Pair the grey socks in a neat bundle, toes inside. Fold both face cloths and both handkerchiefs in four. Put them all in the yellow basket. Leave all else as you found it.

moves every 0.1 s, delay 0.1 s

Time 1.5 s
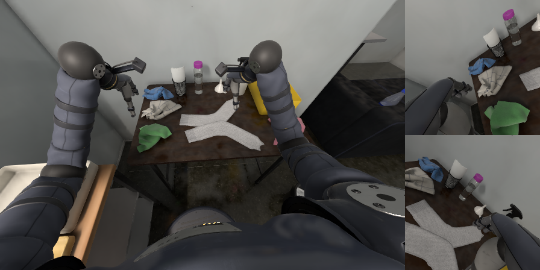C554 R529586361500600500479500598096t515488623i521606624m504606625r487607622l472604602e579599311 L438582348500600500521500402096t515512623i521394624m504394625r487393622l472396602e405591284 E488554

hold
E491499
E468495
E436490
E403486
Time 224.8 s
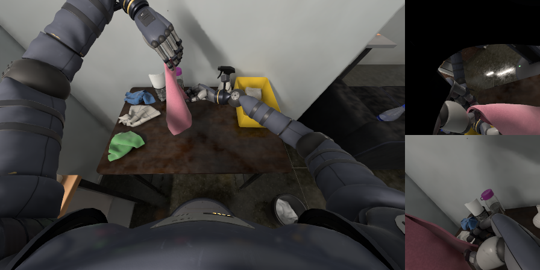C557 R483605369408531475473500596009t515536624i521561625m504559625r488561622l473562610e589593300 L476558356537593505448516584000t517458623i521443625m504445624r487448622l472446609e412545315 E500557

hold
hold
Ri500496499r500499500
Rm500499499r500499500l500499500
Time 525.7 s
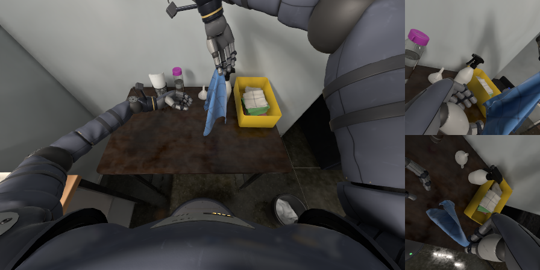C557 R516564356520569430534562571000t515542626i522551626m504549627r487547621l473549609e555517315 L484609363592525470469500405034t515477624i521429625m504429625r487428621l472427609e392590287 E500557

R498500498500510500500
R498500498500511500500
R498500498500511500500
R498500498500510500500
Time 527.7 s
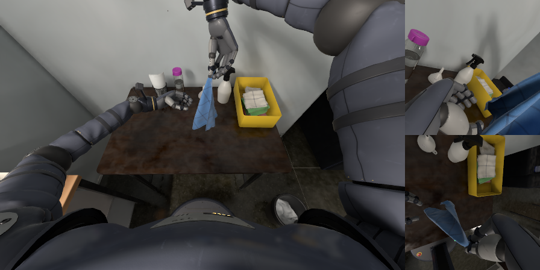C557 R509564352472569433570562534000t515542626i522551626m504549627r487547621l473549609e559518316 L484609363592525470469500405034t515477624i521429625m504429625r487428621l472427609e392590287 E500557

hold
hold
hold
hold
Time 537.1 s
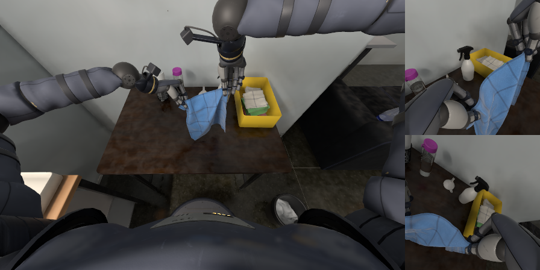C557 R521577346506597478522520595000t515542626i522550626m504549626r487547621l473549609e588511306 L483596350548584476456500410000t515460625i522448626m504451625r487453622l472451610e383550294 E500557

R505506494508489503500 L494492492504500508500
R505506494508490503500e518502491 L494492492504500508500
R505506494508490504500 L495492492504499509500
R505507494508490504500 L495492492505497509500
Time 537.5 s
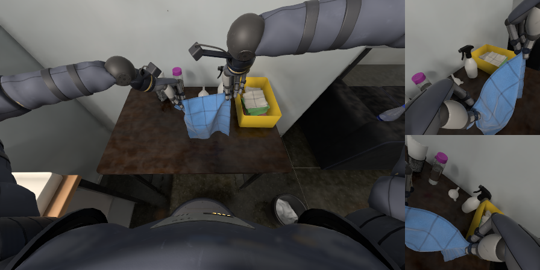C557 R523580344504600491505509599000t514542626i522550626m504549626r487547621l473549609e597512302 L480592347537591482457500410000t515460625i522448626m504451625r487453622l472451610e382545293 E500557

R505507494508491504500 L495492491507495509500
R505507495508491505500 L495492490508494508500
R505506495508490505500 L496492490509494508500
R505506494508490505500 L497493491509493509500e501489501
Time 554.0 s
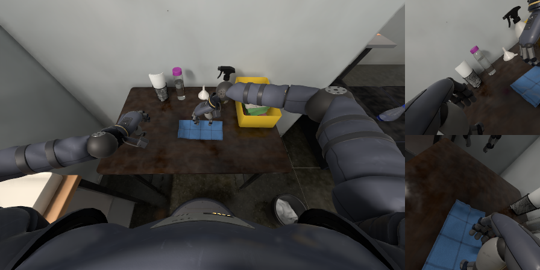C557 R502638359508600497402508517048t514515624i521578625m504578626r487579621l472581609e584565315 L438617338504593536491536407040t515481624i521426625m504426625r487425621l472423610e366559260 E500557

R497509501502489506500 L492498501498499500500
R497507501501491505500 L493499501
R498506501501494504500 L495500501499499500500
R499503500501497502500
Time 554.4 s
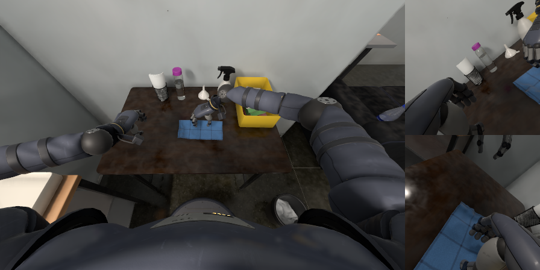C557 R500642359501600500400501503048t514515624i521578625m504578626r487579621l472581609e583571314 L435616339503594534492534406040t515481624i521426625m504426625r487425621l472423610e365557258 E500557

hold
hold
hold
R500503500e499498501
R500505500
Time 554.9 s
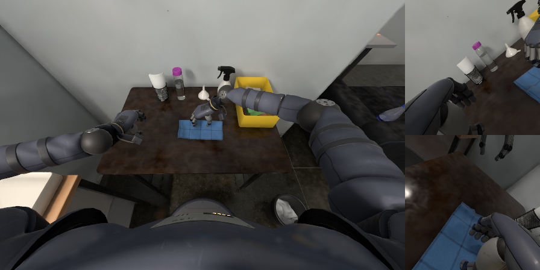C557 R500642359500600500400500503048t514515624i521578625m504578626r487579621l472581609e583571314 L435616339503594534492534406040t515481624i521426625m504426625r487425621l472423610e365557258 E500557

R500506499
R500506499
R500506500
R501506500
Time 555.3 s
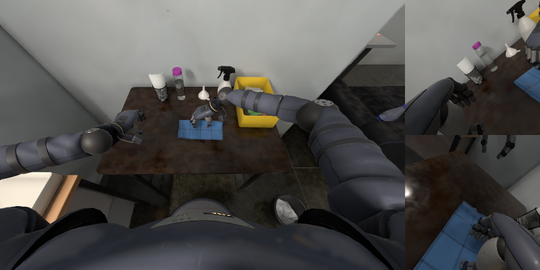C557 R500644359500600500400500503048t514515624i521578625m504578626r487579621l472581609e582572313 L435616339503594534492534406040t515481624i521426625m504426625r487425621l472423610e365557258 E500557

hold
hold
hold
R500501500
R500504500
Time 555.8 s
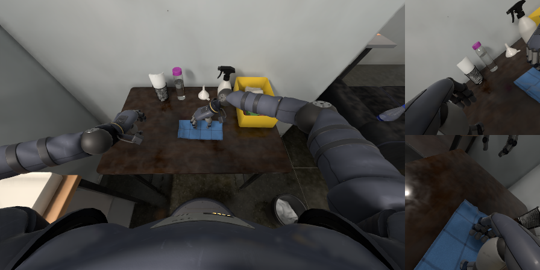C557 R500646359500600500400500503048t514515624i521578625m504578626r487579621l472581609e582573313 L435616339503594534492534406040t515481624i521426625m504426625r487425621l472423610e365557258 E500557

R500507500
R500506500
R500504500
hold
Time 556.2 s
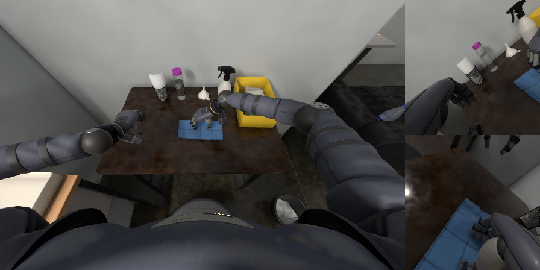C557 R500648359500600500400500503048t514515624i521578625m504578625r487579621l472581609e581575313 L435616339503594534492534406040t515481624i521426625m504426625r487425621l472423610e365557258 E500557

hold
R500502500m500501500 L500500500
R500503499
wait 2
R500503500499500500500t501501500i501501500
hold
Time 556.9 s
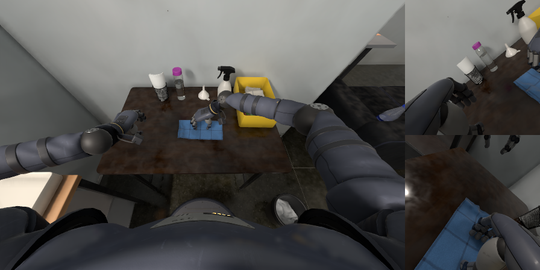C557 R500648359500600500400500503048t515515624i521578625m504578625r487579621l472581609e581575313 L435616339503594534492534406040t515481624i521426625m504426625r487425621l472423610e365557258 E500557

Rm500502500
hold
Rt501503500i500499500m500500501r500494500l500494500
R500504499t501509500i499496500m500498500
Rt501515498i499493499m500496499
Rt501516497i500492499m500495499r500498500l500498500
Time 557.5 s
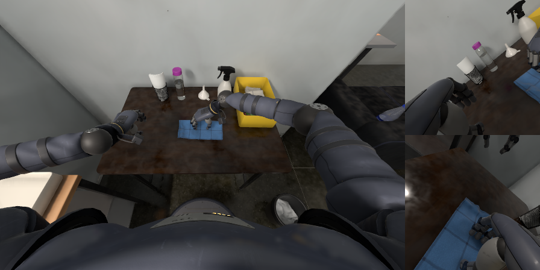C557 R500648359500600500400500503044t515518624i521576625m504577625r487574621l472576609e581575313 L435616339503594534492534406040t515481624i521426625m504426625r487425621l472423610e365557258 E500557

Rt501514497i500492499m500495499r500497500l500497500
Rt501509498i500493499m500495500r500496500l500496500
Ri500494499m500496500r500496500l500496500
Rt500504500i500495500m500496500r500496500l500496500
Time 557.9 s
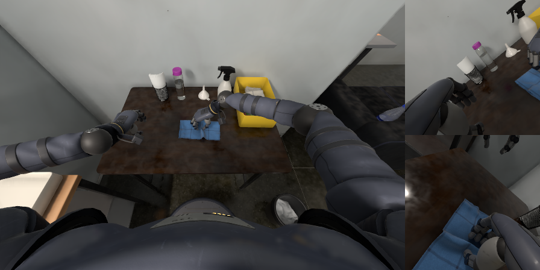C557 R500649359499600500400499503020t516534621i521568624m504571624r487570621l472572609e581575313 L435616339503594534492534406040t515481624i521426625m504426625r487425621l472423610e365557258 E500557

R501503500t500503500i500496500m500497500r500496500l500496500
R501504500t500503500i500496500m500497500r500496500l501496500
Rt500504499i500496499m500496500r500496500l501496500
hold
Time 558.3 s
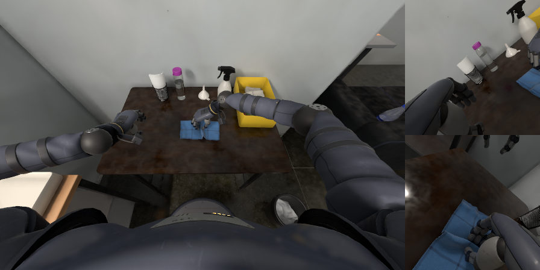C557 R500649359499600500400499503013t517537621i521564624m504567624r487565621l472567609e581576313 L435616339503594534492534406040t515481624i521426625m504426625r487425621l472423610e365557258 E500557

Rt500504499i500496499m500497500r500497500l500497500
Ri500496500
Rm500498500
Rt500502500i500497500r500499500l500499500
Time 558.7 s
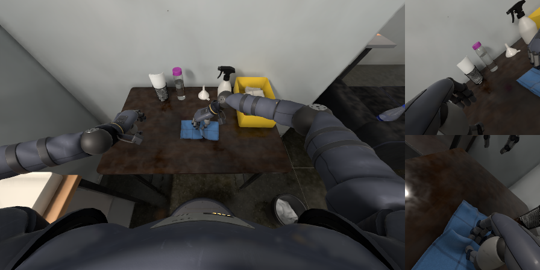C557 R500649359499600500400499503007t516540620i521561623m504564623r487562621l473564609e581576313 L435616339503594534492534406040t515481624i521426625m504426625r487425621l472423610e365557258 E500557

Rt500503500i500497500m500498501r500498500l500498500
Ri500497500
Rt501503499i500496499m500498500r500498500l500498500
Rt501504499i500496499m500497500r500498500l500498500
Ri500496499r500498500l500498500
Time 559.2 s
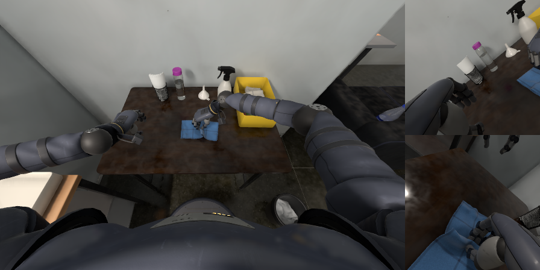C557 R500649359499600500400499503002t516542620i521558623m504561624r487560621l472561609e581576313 L435616339503594534492534406040t515481624i521426625m504426625r487425621l472423610e365557258 E500557

hold
R502504499m500499500r500498500l500499500
Rt500504499i500496499m500498500l500499500
hold
Rl500499500
Rt501505499i500495499r500499500l500499500
R502500499m500498500
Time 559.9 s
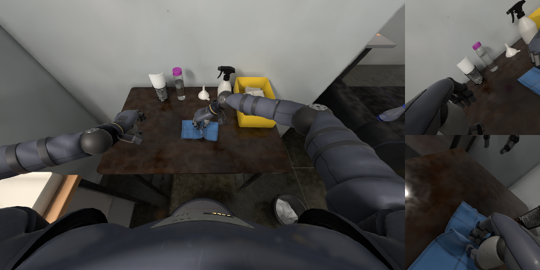C557 R500649359499600500400499503001t516543621i521558624m504559624r487557621l472559609e581576313 L435616339503594534492534406040t515481624i521426625m504426625r487425621l472423610e365557258 E500557

R502495499l500499500
R500488500500500499500t500506498i499494498m500497499r500499500l500498500
R500481500m500497499r500498500
R500478499
